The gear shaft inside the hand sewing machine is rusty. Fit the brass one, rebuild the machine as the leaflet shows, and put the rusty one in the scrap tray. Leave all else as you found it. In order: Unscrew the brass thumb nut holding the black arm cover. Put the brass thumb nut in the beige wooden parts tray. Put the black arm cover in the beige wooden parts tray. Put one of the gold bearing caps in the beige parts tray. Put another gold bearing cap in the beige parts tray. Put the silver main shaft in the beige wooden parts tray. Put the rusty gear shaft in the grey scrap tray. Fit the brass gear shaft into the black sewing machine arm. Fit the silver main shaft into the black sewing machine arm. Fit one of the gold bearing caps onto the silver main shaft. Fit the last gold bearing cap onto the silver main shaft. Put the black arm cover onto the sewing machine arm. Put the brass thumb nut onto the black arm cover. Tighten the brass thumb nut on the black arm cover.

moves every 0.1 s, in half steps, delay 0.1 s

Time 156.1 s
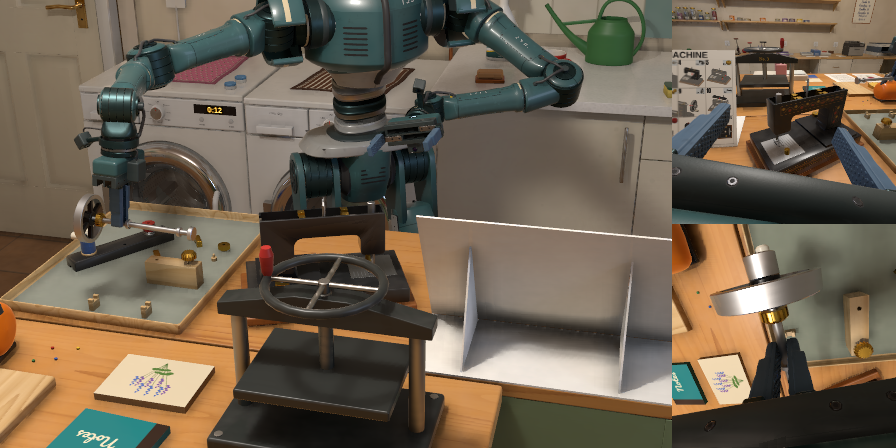C524 R393675645489599490528513595009e400624727 L523662698463508407410523538110e618649761

R472544498499500506500
R472544498499500506500
R472544498497500506500
R474546499497500506500
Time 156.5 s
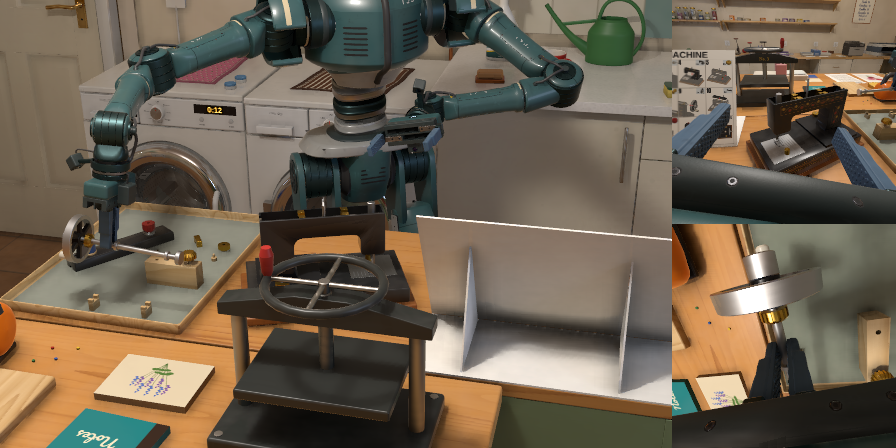C524 R387686644485598490528514595009e401627726 L523662698463508407410523538110e618649761

R476546499499500506500
R478540499499500506500
R478532499499500506500
R484524500
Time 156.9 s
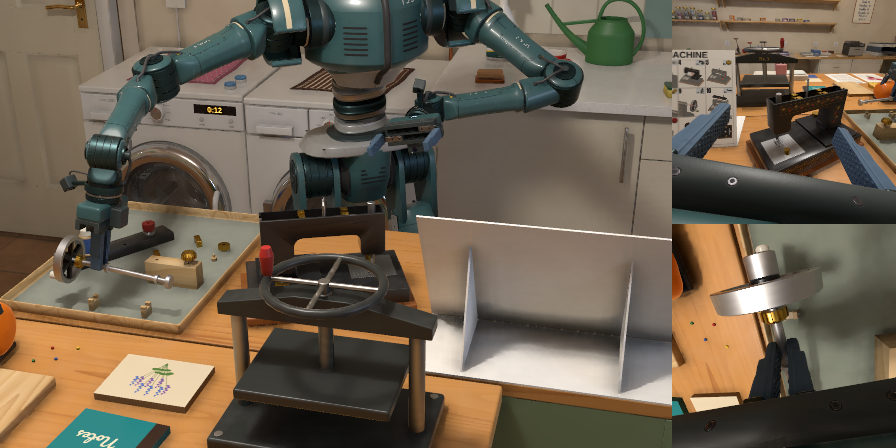C524 R382696644482598488527516595009e403630725 L523662698463508407410523538110e618649761

R490514501
R496504501498500502500
R500498500
R500496500500500502500
